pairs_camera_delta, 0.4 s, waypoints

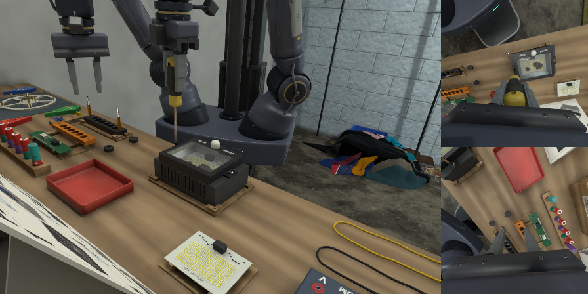R -316 -141 699, -4 90 44, -89 16 -43, 39. L -94 -132 610, -5 90 44, 57 39 -73, 33. Base. Camera 1163, 5 -90 -43

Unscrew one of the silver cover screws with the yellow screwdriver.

R: position x=+0 y=+0 z=+0 | L: position x=+1 y=-6 z=-3 rotation rx=-2.1 ry=+31.9 rz=+15.4 grip=-33 | base forward=+0 left=+0 turn_left=+0.0
